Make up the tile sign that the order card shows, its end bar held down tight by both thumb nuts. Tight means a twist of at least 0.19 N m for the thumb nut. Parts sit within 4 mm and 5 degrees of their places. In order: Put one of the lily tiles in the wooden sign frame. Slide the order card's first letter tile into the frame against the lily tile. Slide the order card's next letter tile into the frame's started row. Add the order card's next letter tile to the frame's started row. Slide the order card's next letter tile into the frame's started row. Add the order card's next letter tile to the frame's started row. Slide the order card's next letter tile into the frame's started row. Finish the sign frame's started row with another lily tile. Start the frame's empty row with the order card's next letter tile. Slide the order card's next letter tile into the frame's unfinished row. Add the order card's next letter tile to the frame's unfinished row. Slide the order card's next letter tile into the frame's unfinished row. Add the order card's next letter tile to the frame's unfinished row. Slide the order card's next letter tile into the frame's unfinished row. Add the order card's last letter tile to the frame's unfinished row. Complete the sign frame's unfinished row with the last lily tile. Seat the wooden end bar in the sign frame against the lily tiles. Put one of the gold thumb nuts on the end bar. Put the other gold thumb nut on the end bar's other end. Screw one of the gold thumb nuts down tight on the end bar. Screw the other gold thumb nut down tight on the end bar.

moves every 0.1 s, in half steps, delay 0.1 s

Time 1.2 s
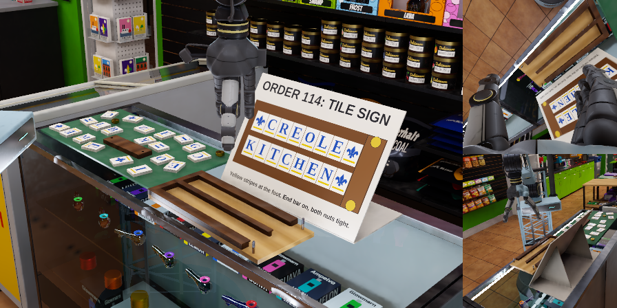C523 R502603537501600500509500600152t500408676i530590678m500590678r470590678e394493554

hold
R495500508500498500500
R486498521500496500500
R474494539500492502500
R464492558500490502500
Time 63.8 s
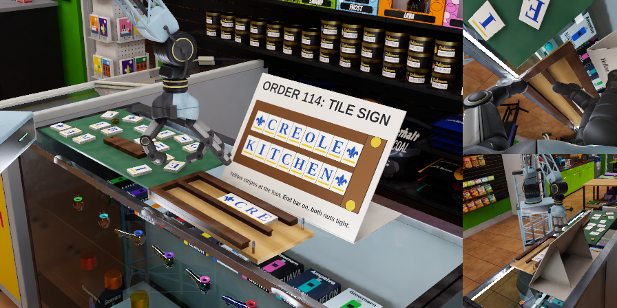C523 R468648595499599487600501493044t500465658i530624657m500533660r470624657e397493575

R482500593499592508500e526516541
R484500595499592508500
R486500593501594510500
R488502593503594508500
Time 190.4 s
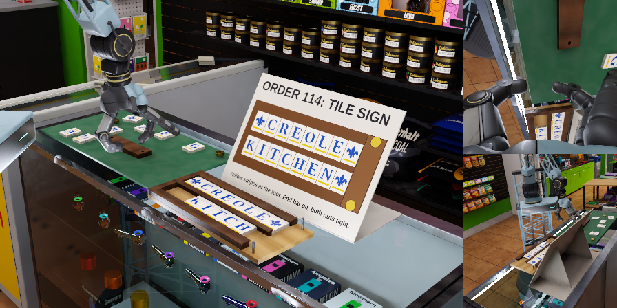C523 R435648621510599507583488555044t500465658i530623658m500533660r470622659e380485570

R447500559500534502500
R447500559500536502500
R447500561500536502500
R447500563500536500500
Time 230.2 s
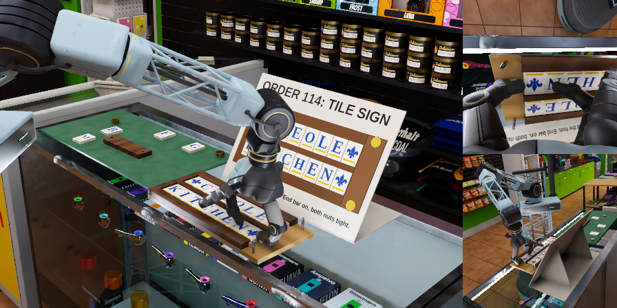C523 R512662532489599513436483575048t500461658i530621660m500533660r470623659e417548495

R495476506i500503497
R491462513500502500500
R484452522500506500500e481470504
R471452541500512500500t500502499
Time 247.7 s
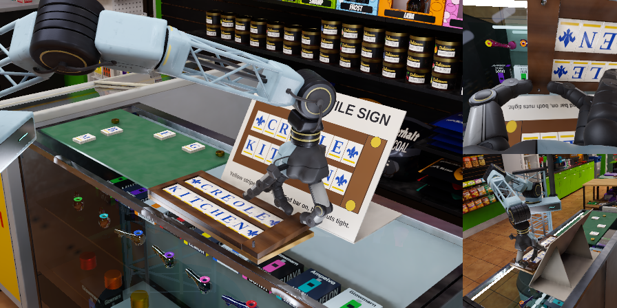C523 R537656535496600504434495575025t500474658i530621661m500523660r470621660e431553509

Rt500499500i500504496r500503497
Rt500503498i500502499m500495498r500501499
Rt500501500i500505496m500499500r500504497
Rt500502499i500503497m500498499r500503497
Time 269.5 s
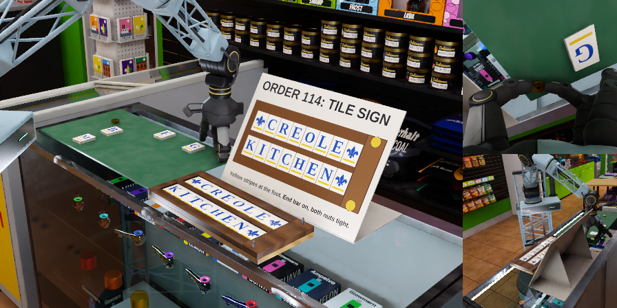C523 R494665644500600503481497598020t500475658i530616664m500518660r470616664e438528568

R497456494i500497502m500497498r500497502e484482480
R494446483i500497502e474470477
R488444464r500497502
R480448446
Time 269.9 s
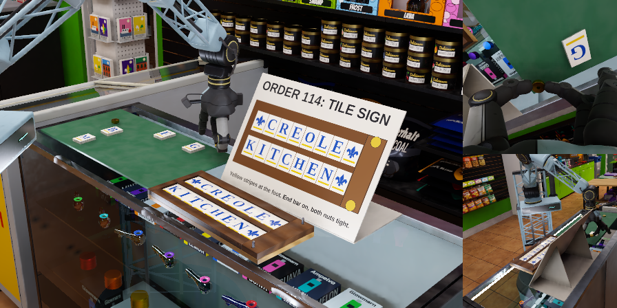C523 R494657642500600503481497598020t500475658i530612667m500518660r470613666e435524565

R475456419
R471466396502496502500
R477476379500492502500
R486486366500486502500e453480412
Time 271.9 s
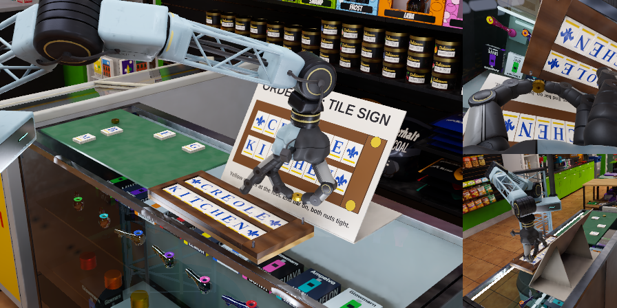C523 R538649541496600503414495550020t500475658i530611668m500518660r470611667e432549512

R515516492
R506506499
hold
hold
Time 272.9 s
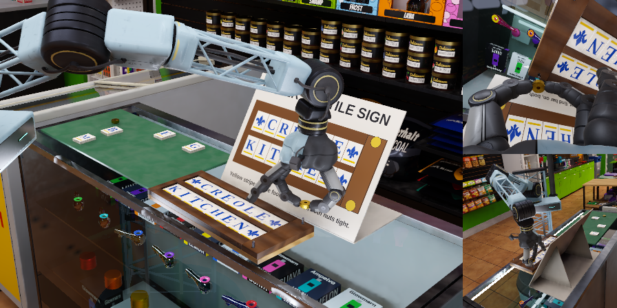C523 R541651540497600502413496548020t500475658i530611668m500518660r470611667e434553513

R494524497
R498520500
R500514500
R500508500
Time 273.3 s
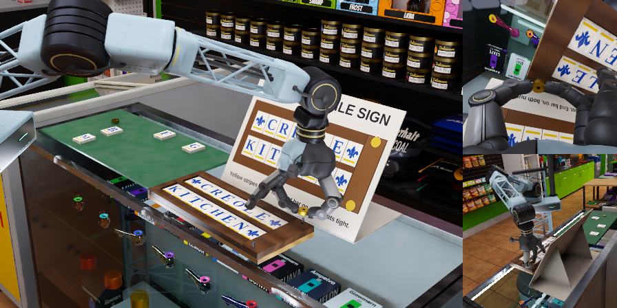C523 R540656539496600502413496548020t500475658i530611668m500518660r470611667e434554512

Rt500503499m500498500r500499500
R500500500
hold
hold
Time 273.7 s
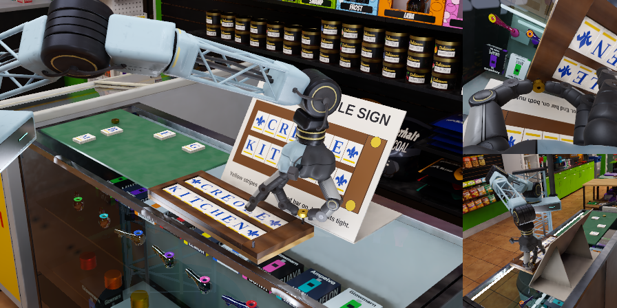C523 R540656539497600502413496548020t500476658i530611668m500519661r470610668e435555512

R500502500
R500504500
R500506500
R500506500
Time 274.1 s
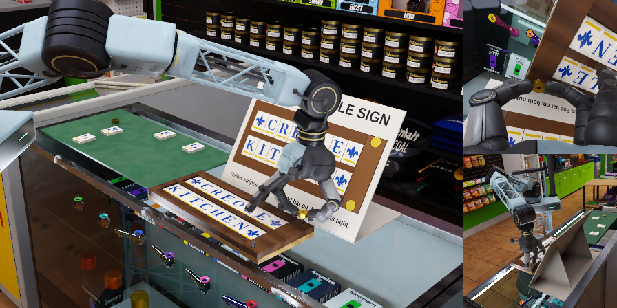C523 R541657539497600502413496548019t500476658i530611668m500519661r470610667e435555512

R498508500
R498508500
R500508500
R500506500
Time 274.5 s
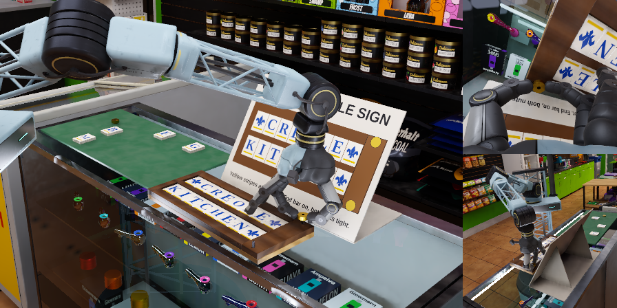C523 R540659539497600502413496548019t500476658i530611668m500519661r470610667e435556512

hold
R498502500t500501499m500496498
hold
hold
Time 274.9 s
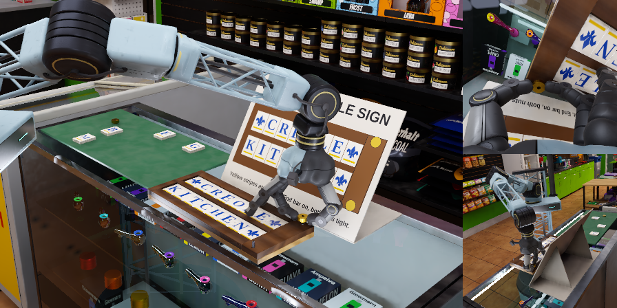C523 R540659539497600502413496548019t500475658i530611668m500518661r470610667e435556512

hold
Rm500499499
Rt500501500m500500501
Rt500499500m500501500
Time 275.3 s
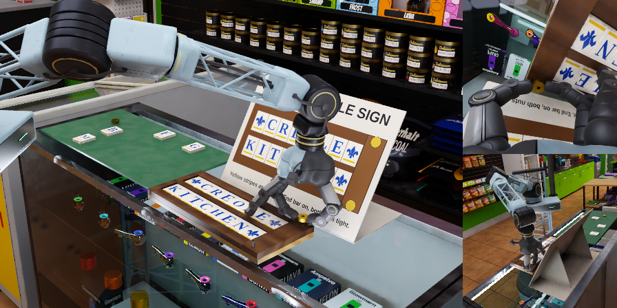C523 R540660539497600502413496548020t500475658i530611668m500518661r470610667e435556512

Rm500501500
Rt500498500m500501499
R500500500t500498500m500502500
Rt500494500i500501499m500505500r500501499
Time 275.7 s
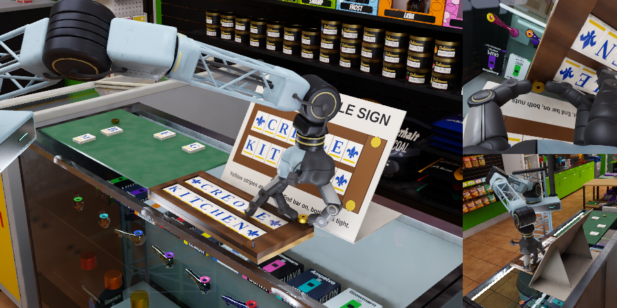C523 R540660539497600502413496548023t500474658i530611668m500520661r470610667e435556512

Rt500494500i500507495m500508500r500507495
Rt500496500i500511492r500510493
Rt500499500i500510493m500504499r500509494
Rt500501500i500507494r500507495
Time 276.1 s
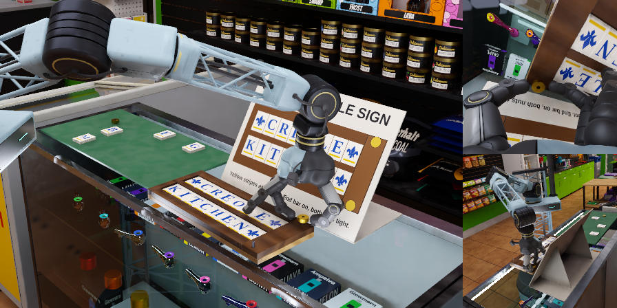C523 R540660539497600502413496548035t500469658i530618662m500527661r470618662e435556512

Ri500504497r500505496
R500496500
R500492500i500502499
R500486500r500501499
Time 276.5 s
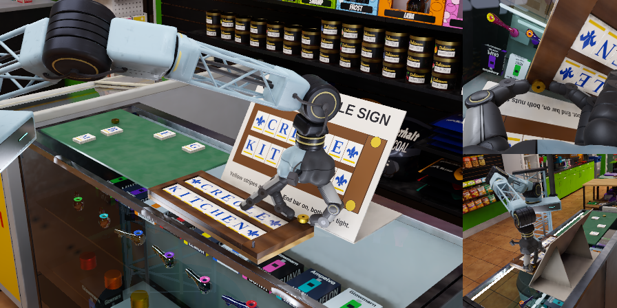C523 R540659539497600502413496548035t500470657i530625657m500528660r470624658e435556512

R500482500
R500482500
hold
hold
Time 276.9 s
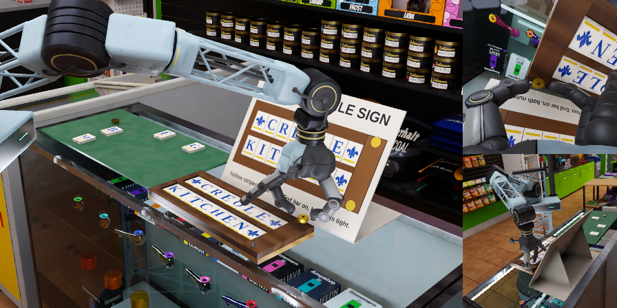C523 R540656539497600502413496548035t500470658i530624657m500528660r470624657e435555512

hold
R500486500m500501500
R498470502
R493460509e488480499
R484466520e486478498
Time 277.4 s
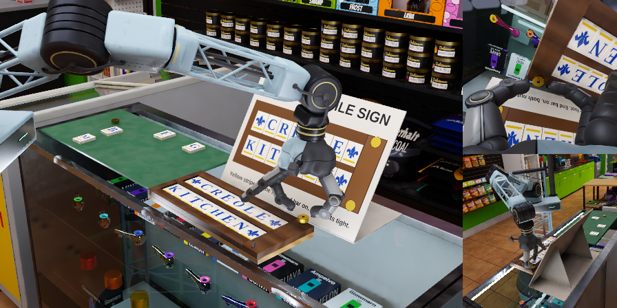C523 R540653539497600502413496548035t500470658i530624657m500528660r470625657e434553512

R470478539e482470500
R456490556e479462504
R439498576500500500500e477456506
R428500589e475450509
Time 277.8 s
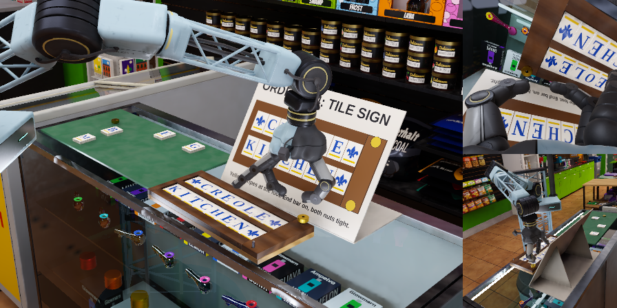C523 R535649547497600502413496548035t500470658i530625657m500529660r470625657e431547512

R417500602e474448515
R410498609e478448522
R409498613e479452526
R409498613e485454531
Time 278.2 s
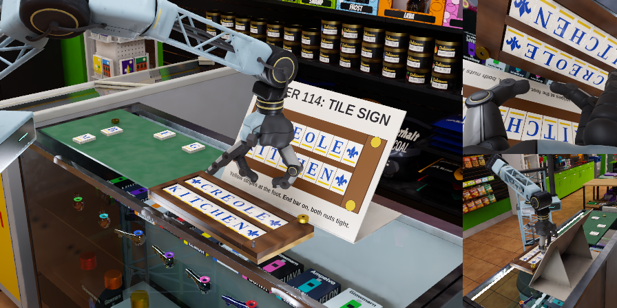C523 R517649569498600501413497549035t500470658i530625657m500529660r470625657e424534517

R408500611e486458535
R408500611e490458539
R407500613e491462543
R409498613e495464548
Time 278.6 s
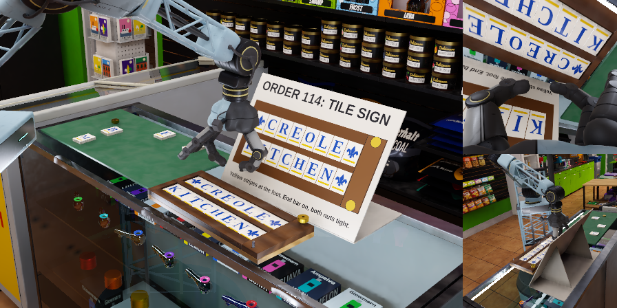C523 R501649589498600501413497549035t500470658i530625657m500529660r470625657e422527523

R408500611e496468552
R410498611e500470556
R410500611e502474561
R410500611e503476565
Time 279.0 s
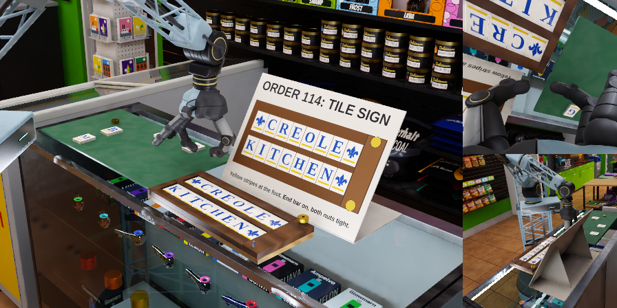C523 R482649612498600502413497549035t500470658i530625657m500529660r470625657e421519534

R410500611500500500500e505480569
R409498613
R411498613
R412500611
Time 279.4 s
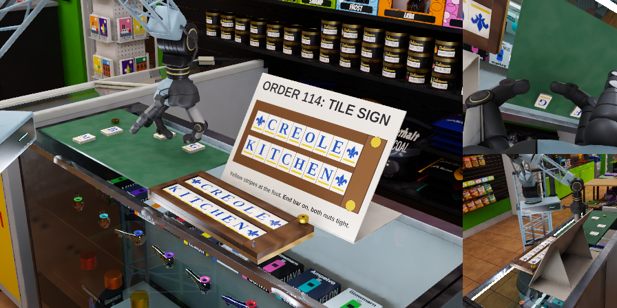C523 R464649634498600501413498549035t500470658i530625657m500529660r470625657e422514549

R412500611
R411500613
R413498615e509502585
R413500613
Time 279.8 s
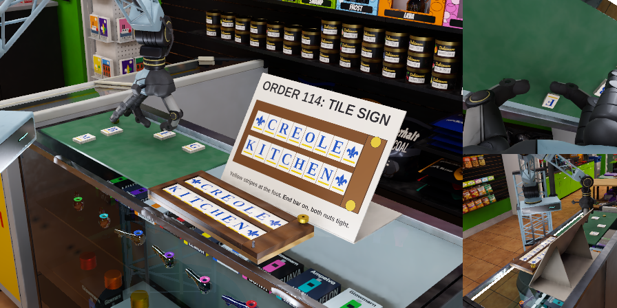C523 R446649657498600501413497549035t500470658i530625657m500529660r470625657e423511566

R415500614
R415500616
R417498616
R421500612
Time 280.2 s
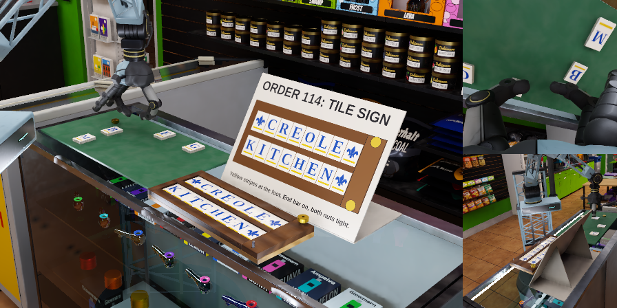C523 R429649681497600501413497549035t500470658i530625657m500529660r470625657e423513586

R429510603e502524591
R438522592
R452532571
R464532552
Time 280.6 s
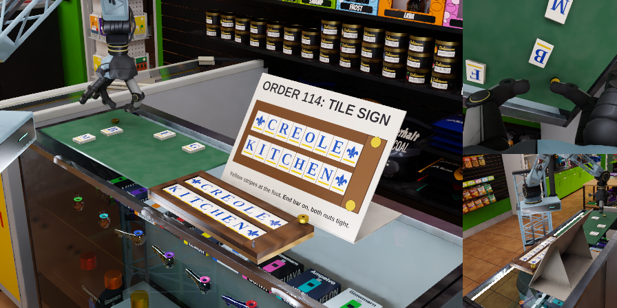C523 R414651702497600501413497549035t500470658i530625657m500529660r470625657e424517605

R478528534
R488520519
R493512507
hold
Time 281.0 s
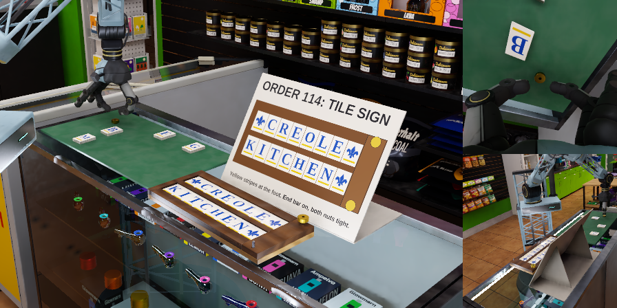C523 R409657710497600501413497549035t500470658i530625657m500529660r470625657e424522615

hold
hold
hold
R500516500
R500532500
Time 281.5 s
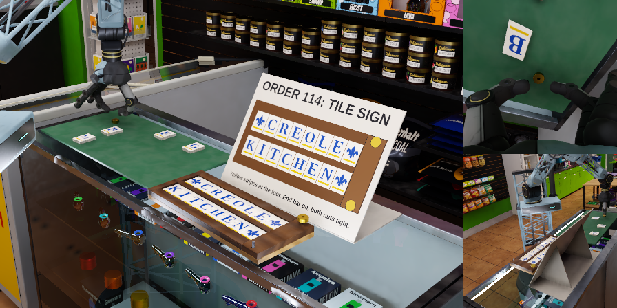C523 R409657711497600502413497549035t500470658i530625657m500529660r470625657e424522616

R500536500
R500528500
R500520500
R500516500
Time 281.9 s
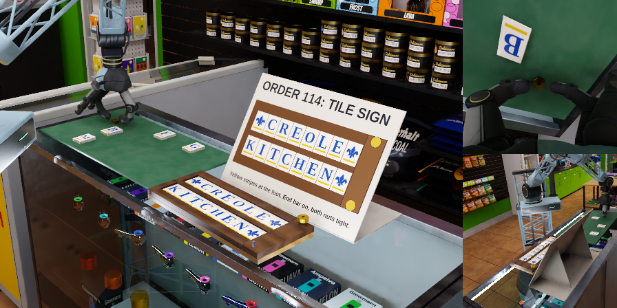C523 R409663711497600501413497549035t500470658i530625657m500529660r470625657e425525618

R500510500
hold
Rt500499501
Rt500501501m500498500
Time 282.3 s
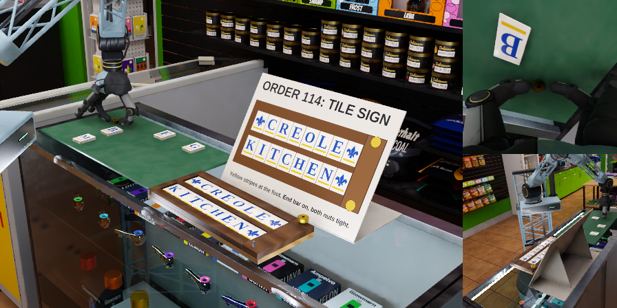C523 R409665711497600501413497549035t500470657i530625657m500529660r470625657e426526619

Rt500504501m500495500
hold
Rt500504500m500495500
Rt500503500m500495500
Rm500495500
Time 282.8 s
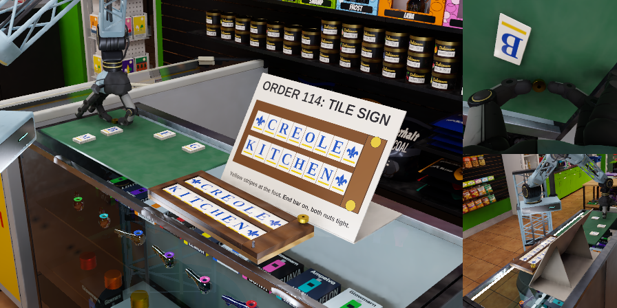C523 R409665711497600501413497549027t500473658i530625657m500524660r470625657e425525619

Rt500503500m500495500
Rt500503501m500495500
Rt500499500m500499499
Rt500500499i500495504m500498498r500495504
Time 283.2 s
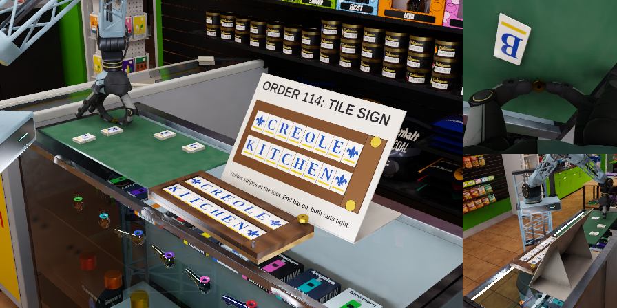C523 R409665711497600501413497549021t500475658i530625657m500519661r470625657e425525619

Ri500493506r500493506
Rt500502500i500493506m500496499r500493506
Ri500492506r500492506
hold
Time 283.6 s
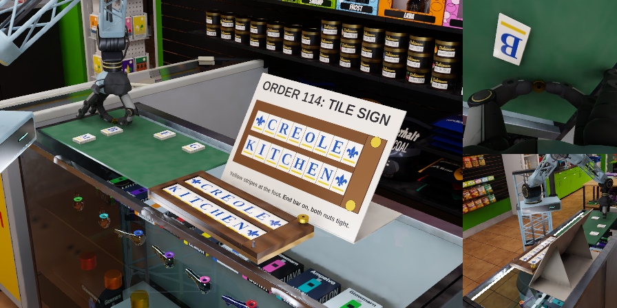C523 R409666711497600501413497549021t500475657i530618663m500519660r470618663e425526619

R500492498
R500476498i500496503r500497502
R505456494e495480475
R508444485e494472461
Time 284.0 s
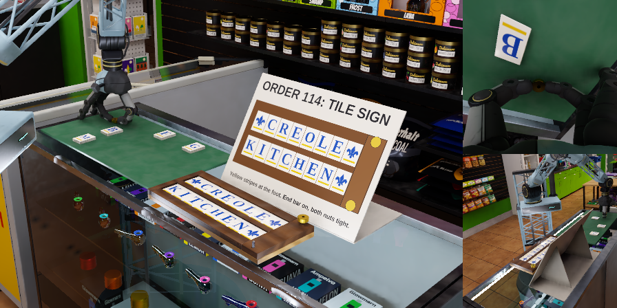C523 R409664711497600502413496549020t500475658i530613666m500519660r470613666e425525618

R518444466e494468447
R528448445e493462431
R541456422
R553466403
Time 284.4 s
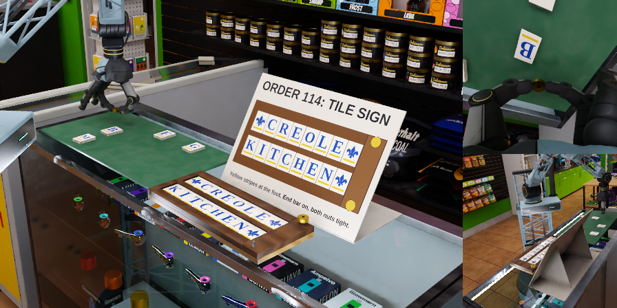C523 R412653705497600502413497549020t500475658i530611667m500519660r470612667e424518608

R560478390
R563486384
R563492380e474466409
R565496378e469466416
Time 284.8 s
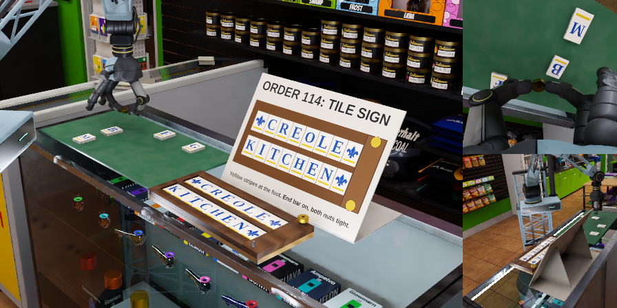C523 R423647684497600502413496548020t500475658i530611668m500519660r470612667e421511588

R565498378
R567498379
R566502374
R568500375
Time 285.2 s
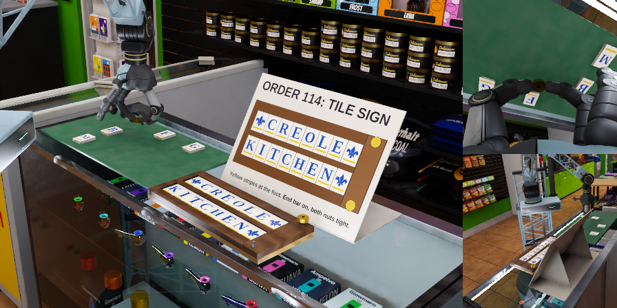C523 R437647659497600502413496548020t500475658i530611668m500519660r470612667e416505570

R568500371
R570500371
R570500371e482510410
R570500371e483514412
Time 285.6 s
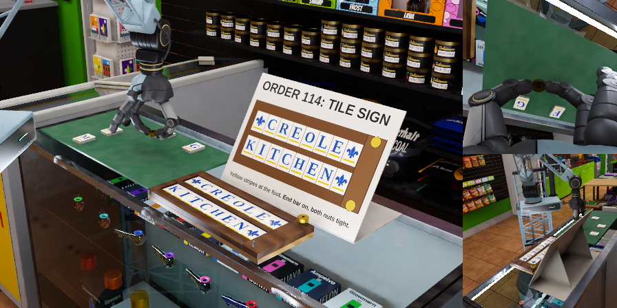C523 R450647633497600502413496548020t500475658i530611668m500519660r470612667e412505551

R570500371
R568500371
R570500373
R570500373500500500500
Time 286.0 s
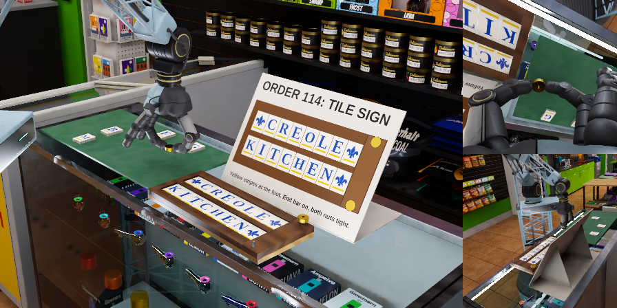C523 R464647607497600502413496548020t500475658i530611668m500519660r470612667e408508534

R570502371
R570502371
R570500371e493534439
R572500373e496536441
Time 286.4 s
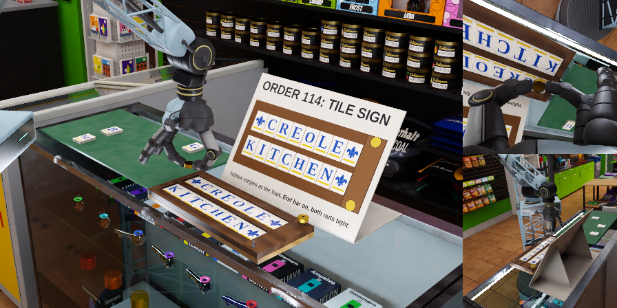C523 R479647580497600503412496548020t500475658i530611668m500519660r470612667e405513520

R570500371e498538445
R570500373e501540450
R570500373e505542454
R570500375e508544459
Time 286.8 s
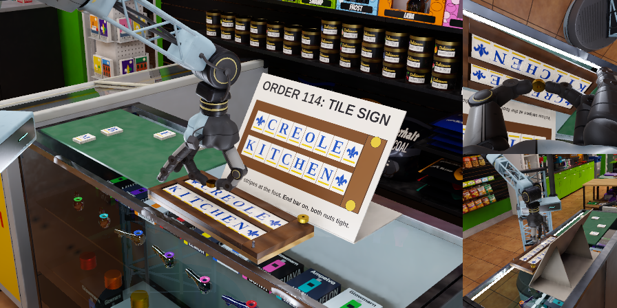C523 R493647554496600503413496548020t500475658i530611668m500518660r470612667e404521507

R567500379e512544463
R562500390e513544469
R555502403e515540475
R542510424
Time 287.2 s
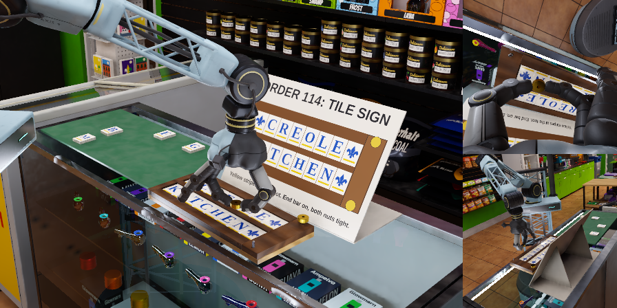C523 R506647529496600503413496548020t500475658i530611668m500518660r470612667e406531499

R532516445
R520520466
R512518481
R505510492
